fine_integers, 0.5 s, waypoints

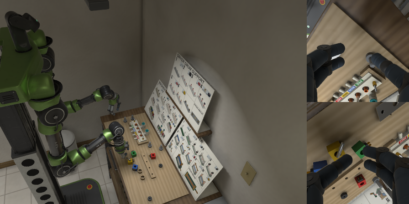R 423 -142 111, 33 29 -90, 36 84 41, 15, tips 0 -17 145, 12 16 147, -12 16 147. L 459 235 124, 0 0 -100, 82 57 0, 39, tips 0 29 146, 12 -27 146, -12 -27 146. Base. Camera 172 -1090 1353, 31 70 -65, 92 -38 4
42262,-14233,11060,6325,27526,5346,1540,0,-1678,14549,1152,1551,14667,-1151,1593,14677,45904,23454,12442,14545,27787,-38,3875,0,2861,14552,1151,-2724,14648,-1152,-2724,14648,0,0,0

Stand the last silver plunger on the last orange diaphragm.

42085,-13866,10327,-4728,31080,-2040,1593,0,-1726,14559,1152,1583,14678,-1151,1627,14688,45933,23462,12420,14546,27786,-52,3901,0,2901,14598,1152,-2757,14655,-1151,-2757,14655,8,12,2
